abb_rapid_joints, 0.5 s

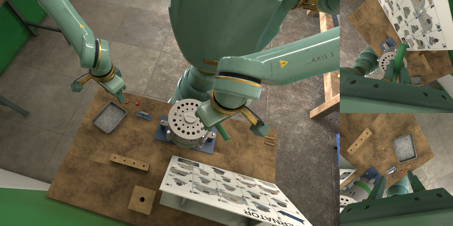R joints 110 63 -117 119 -117 89 -127, 404 -297 982, 0 0 -100, -41 -91 0, 58. L joints 128 12 -120 93 146 -82 134, 464 43 1094, 0 0 -100, 71 -71 0, 14. Torso joints 360. Base. Camera 675 -20 1574, -40 -11 -91, -28 96 0
T_ROB_R: MoveAbsJ [110.0,62.9,-116.5,119.3,-117.4,88.9,-126.7], vmax, fine, tool0;
T_ROB_R: g_MoveTo 58.3;
T_ROB_L: MoveAbsJ [127.6,12.2,-120.2,92.6,145.6,-82.3,134.5], vmax, fine, tool0;
T_ROB_L: g_MoveTo 14.1;
Set_torso [359.8];
Set_base [0.0,0.0,0.0];

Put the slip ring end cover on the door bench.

T_ROB_R: MoveAbsJ [108.8,58.7,-114.9,120.2,-117.4,89.0,-121.7], vmax, fine, tool0;
T_ROB_L: MoveAbsJ [129.3,13.3,-119.6,93.3,147.3,-83.9,134.2], vmax, fine, tool0;
T_ROB_L: g_MoveTo 0.0;
Set_base [0.1,-0.1,0.0];
